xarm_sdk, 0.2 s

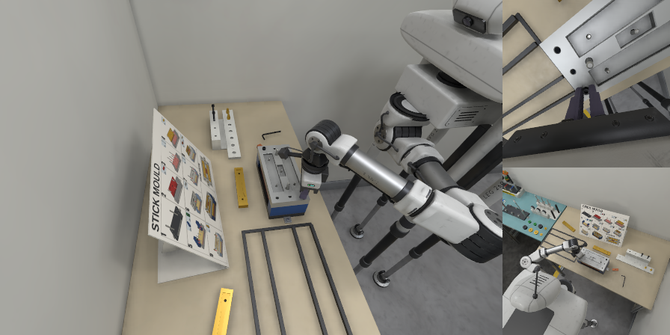R 547 94 969, -1 0 -100, -35 -94 0, 12. Base. Camera 813 497 1564, -16 -65 -74, -98 18 5
arm.set_servo_cartesian([547.4, 93.8, 969.5, 179.8, 0.3, -20.6])
arm.set_gripper_position(92)
base.move(0.0, 0.0, 0.0)

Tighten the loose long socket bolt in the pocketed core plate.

arm.set_servo_cartesian([549.4, 92.9, 969.5, 180.0, -0.3, -53.2])
arm.set_gripper_position(0)
base.move(0.0, -0.2, 0.0)
